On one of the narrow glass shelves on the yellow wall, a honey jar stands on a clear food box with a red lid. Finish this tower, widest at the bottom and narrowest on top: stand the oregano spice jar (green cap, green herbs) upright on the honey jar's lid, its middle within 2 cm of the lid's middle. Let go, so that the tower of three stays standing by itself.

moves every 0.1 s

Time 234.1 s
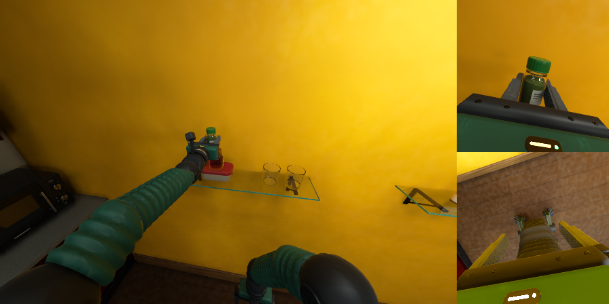C528 R525707310500600500598500479110e539571273 L485566405520500598598500480042e454554262 E512528

L501498499
L502499503
L503499507
L504500512
L505500515
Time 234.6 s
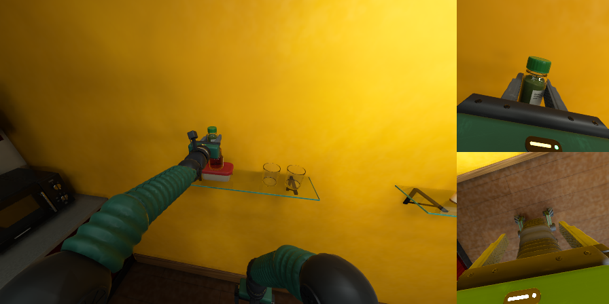C528 R525707310500600500598500479110e539571273 L486566410520500598598500480042e455555266 E512528

L504501518
L504502518
L504502515
L503502511
L502501507
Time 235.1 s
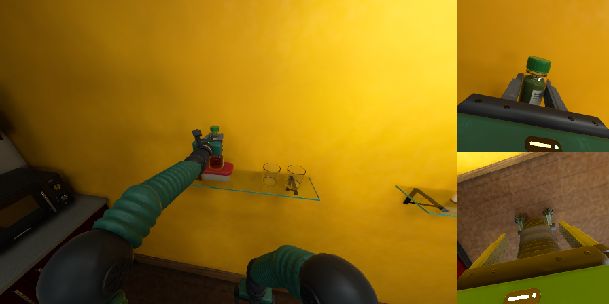C528 R525707310500600500598500479110e539571273 L487569418520500598598500480042e455558275 E512528

L501500504
hold
hold
hold
L501499496
L502500494
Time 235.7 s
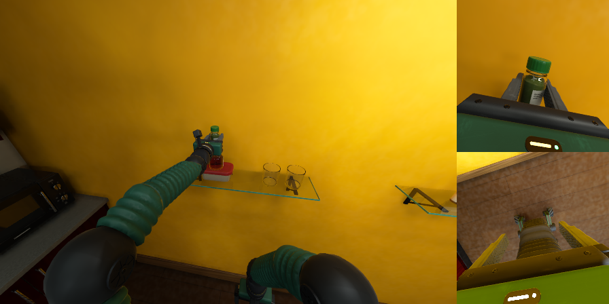C528 R525707310500600500598500479110e539571273 L487569419520500598598500480042e455559276 E512528

L502501494
L501501494
L501501496
L501501497
hold
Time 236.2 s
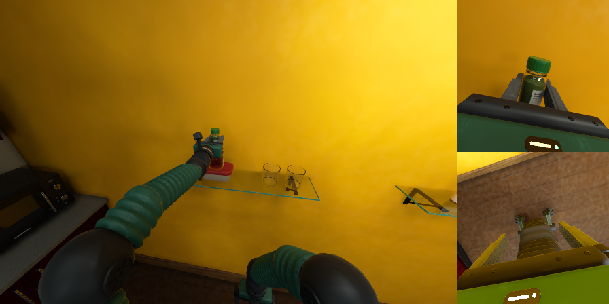C528 R525707310500600500598500479110e539571273 L487571418520500598598500480042e455559275 E512528

L501499498
hold
L501499497
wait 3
L501499499500500500529
hold
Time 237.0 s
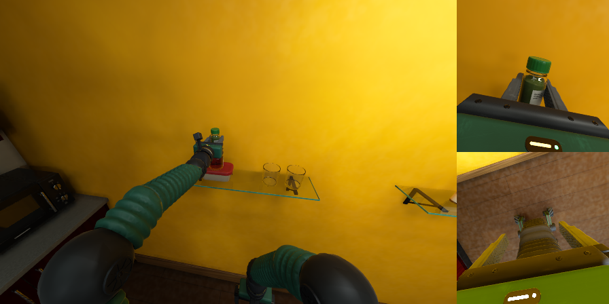C528 R525707310500600500598500479110e539571273 L488571418520500598598500480046e455559275 E512528

hold
hold
hold
hold
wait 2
L499498492500500500514
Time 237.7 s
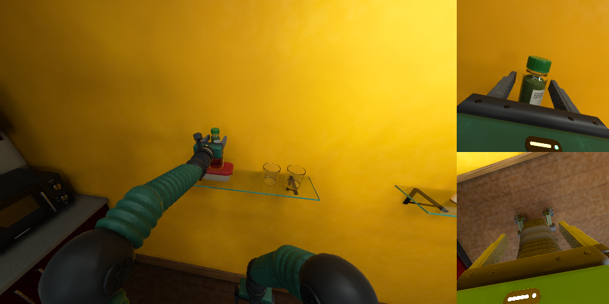C528 R525707310500600500598500479110e539571273 L488571418520500598598500480071e455559275 E512528

L497497484500500500517
L496498476
L496499470500500500504
L495499466
L494500464500500500505
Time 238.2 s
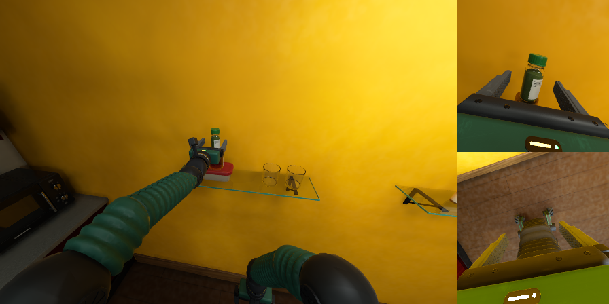C528 R525707310500600500598500479110e540571273 L485571405520500598598500480092e455554263 E512528

L491502464
L489504465500500500504
L487507469
L486509472499500500504
L484512476
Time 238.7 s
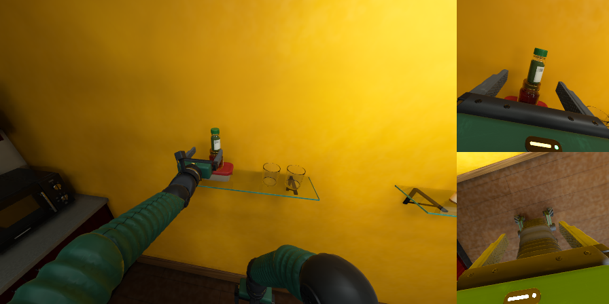C528 R525707310500600500598500479110e539571273 L479575389520500598598500480105e456552247 E512528

L482514479500500500503
L482515483
L483515488
L485512492
L488509495
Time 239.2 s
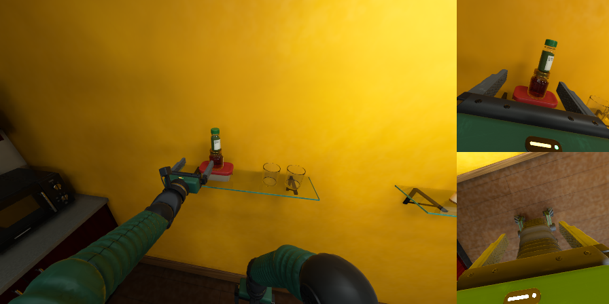C528 R525707310500600500598500479110e540571273 L469583381520500598598500480108e456552242 E512528

L493504497
hold
hold
hold
hold
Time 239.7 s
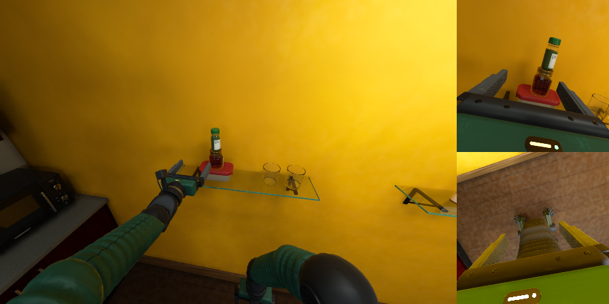C528 R525707310500600500598500479110e539571273 L467584381520500598598500480108e456552242 E512528

hold
hold
hold
hold
hold
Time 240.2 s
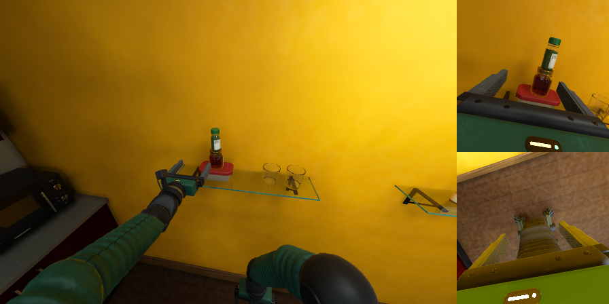C528 R525707310500600500598500479110e540571273 L467584381520500598598500480108e456552242 E512528

done
